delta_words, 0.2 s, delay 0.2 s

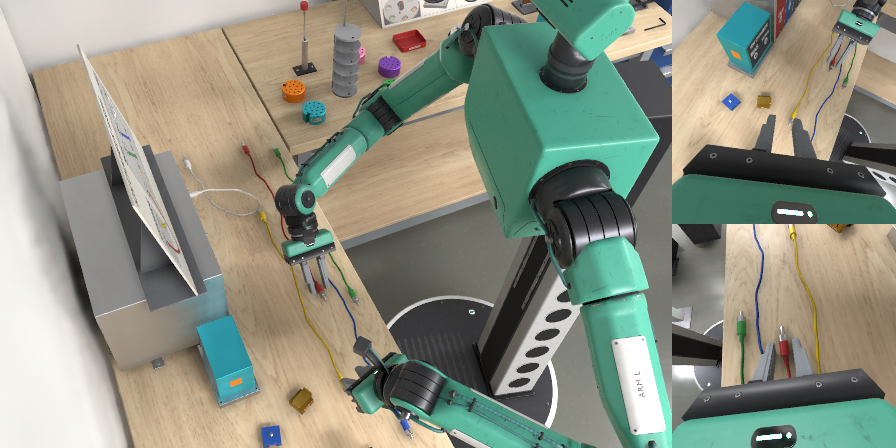R 10 1312 842, 27 76 -59, -91 0 -42, 25. L 77 1150 539, -42 78 45, 74 1 67, 25. Base. Camera 1327, 3 79 61, 100 -4 0

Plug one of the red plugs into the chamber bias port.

R down 2 tipaway 0 close 20 L left 1 B500500500
